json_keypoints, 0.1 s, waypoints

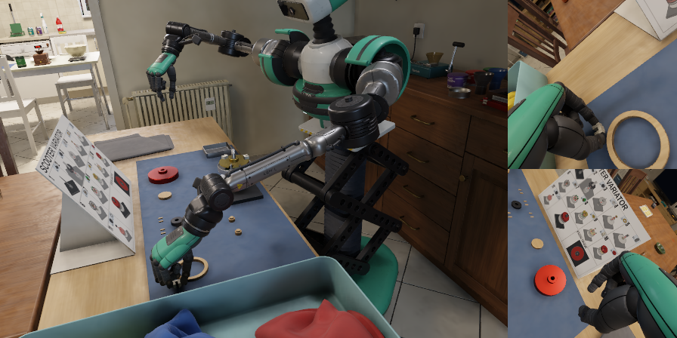R 490 -308 263, 0 0 -100, 94 35 0, 11, tips 15 28 125, 15 65 126, 7 43 74, -10 40 66, -21 40 59. L 737 284 29, 0 1 -100, -96 28 0, 4, tips 15 -33 125, 16 -60 126, 6 -44 74, -10 -41 66, -22 -39 59. Base. Camera 913 922 572, -47 -78 -43, -84 54 -6
{"right": {"points": [489.7, -307.5, 382.6, 475.0, -313.2, 262.7, 504.2, -302.4, 262.6], "thumb": [15.4, 28.1, 124.5], "index": [15.2, 65.3, 125.7], "middle": [6.6, 43.1, 74.3], "ring": [-10.1, 40.4, 66.0], "little": [-21.2, 39.6, 59.1]}, "left": {"points": [737.4, 283.4, 149.0, 725.7, 287.6, 29.0, 749.2, 280.9, 28.9], "thumb": [15.1, -32.6, 125.0], "index": [15.7, -60.3, 126.2], "middle": [6.2, -43.6, 73.8], "ring": [-10.0, -40.5, 65.5], "little": [-21.6, -39.0, 59.2]}, "base": [0.0, 0.0, 0.000]}

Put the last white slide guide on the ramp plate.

{"right": {"points": [489.9, -306.9, 382.6, 475.1, -312.5, 262.6, 504.5, -301.4, 262.6], "thumb": [15.4, 27.2, 124.5], "index": [15.5, 64.3, 125.7], "middle": [6.2, 43.2, 73.0], "ring": [-10.3, 41.1, 64.5], "little": [-20.9, 39.6, 59.0]}, "left": {"points": [737.7, 283.4, 150.5, 728.1, 287.0, 30.5, 747.3, 281.5, 30.5], "thumb": [16.1, -43.6, 121.0], "index": [17.7, -49.3, 122.2], "middle": [6.1, -43.6, 70.8], "ring": [-10.0, -40.5, 62.5], "little": [-20.6, -39.0, 56.2]}, "base": [-0.5, 0.5, 0.000]}
